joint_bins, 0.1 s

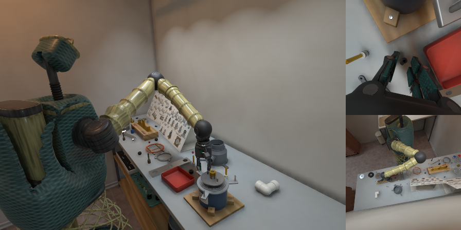R joints 109 -6 -73 132 86 -66 41, 360 -594 56, 0 0 -100, -29 96 0, 32. Torso joints 531. Base. Camera -473 -921 667, 82 48 -32, 49 -87 -7

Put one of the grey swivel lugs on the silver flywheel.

128 127 129 127 128 128 154 72 128 128 128 128
